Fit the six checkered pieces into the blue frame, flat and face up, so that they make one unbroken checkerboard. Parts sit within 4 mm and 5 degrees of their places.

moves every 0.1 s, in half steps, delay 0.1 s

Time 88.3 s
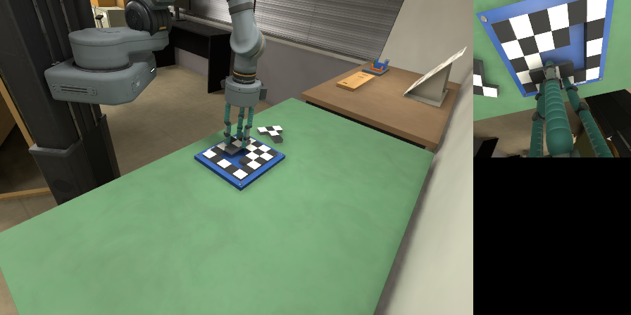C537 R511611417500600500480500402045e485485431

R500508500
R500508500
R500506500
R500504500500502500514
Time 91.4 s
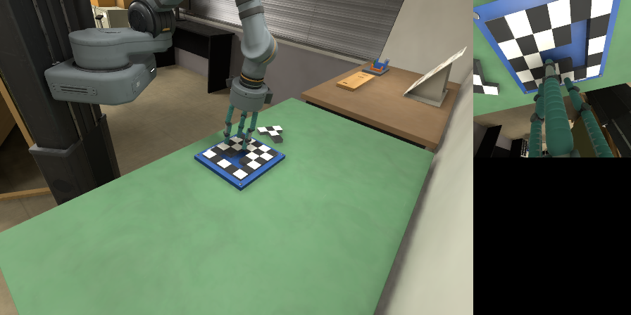C537 R512608418491599509476507403054e488485428

R548478548497562498500
R566490561494580499500
R572498570494590499500
R573500575492596498500e512524564
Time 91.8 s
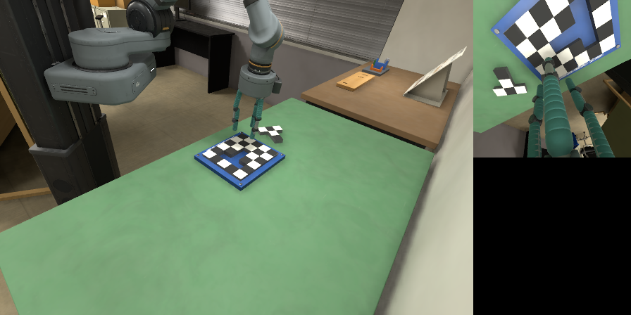C537 R523604429497600508433504426062e489485438

R574502574491598499500
R571508572493594500500
R570516566493588500500
R555522552494570501500
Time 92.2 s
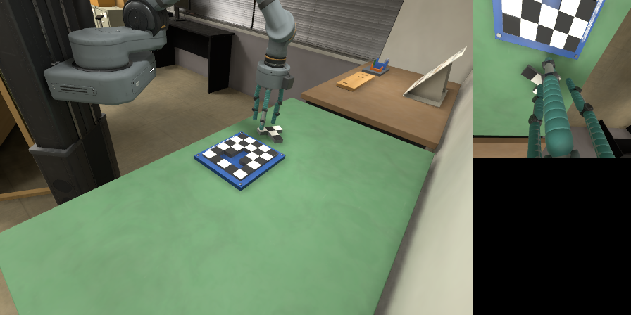C537 R538605445500600502401500487062e495493450

R536524536497548501500
R517518518498526499500
R507510504499510497500
hold
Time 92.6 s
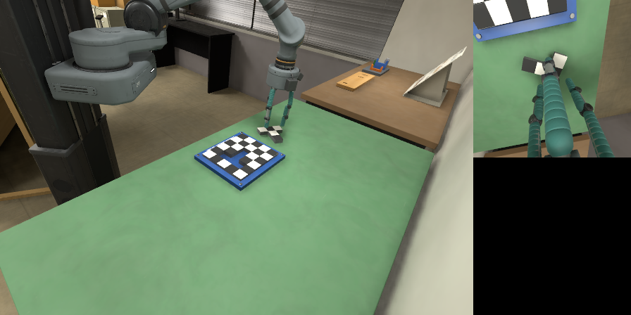C537 R545609452499600499402499518062e499498454

hold
hold
R500510500
R500518500
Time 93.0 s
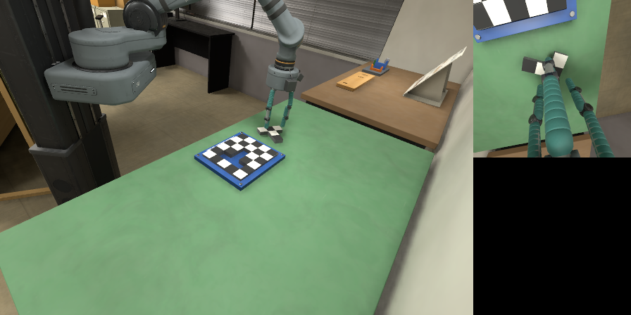C537 R545609452500600500402500518062e499499454

R500524500
R500522500500498500500
R500518500
R500512500500500500479
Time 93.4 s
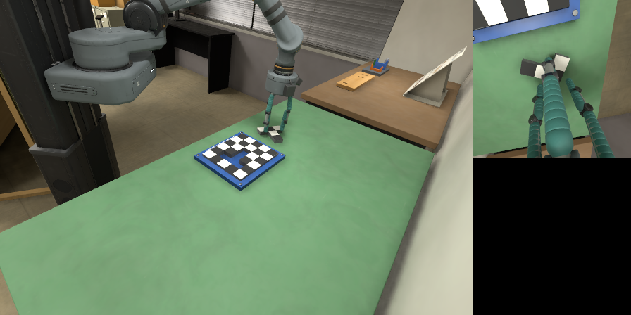C537 R545614452500600500402500518062e500501454

R500508500
R500506500
hold
hold
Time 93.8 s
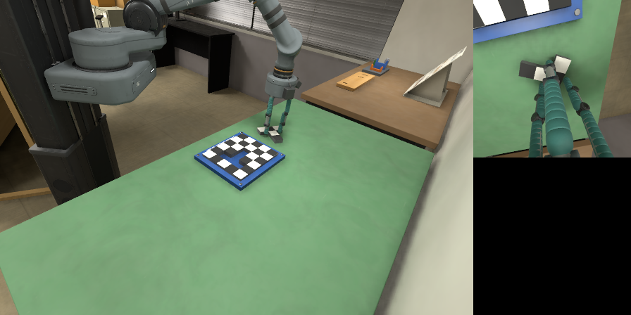C537 R545616452500600500402500518047e501502454

R500492500
R498482499500498500493
R493462489500486500500
R482450475500472500500
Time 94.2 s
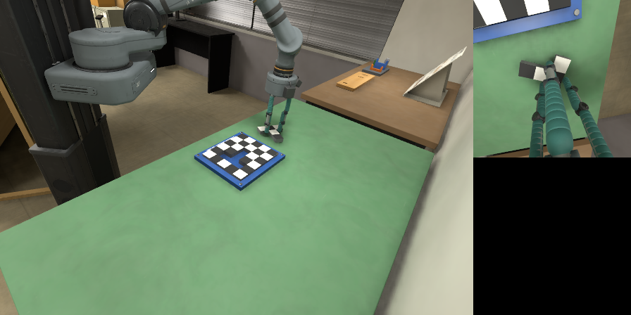C537 R544613452500600500401500516046e499499453

R464458452500446500500
R449474431502420501500
R442488415501404503500
R437496407499396502500
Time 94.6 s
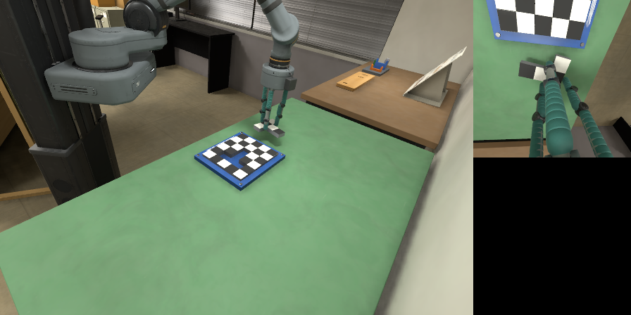C537 R536605440501600500405501469046e493489445

R434500408499394502500e473476444
R433500410499394502500
R433500410499394502500
R434502408499394502500
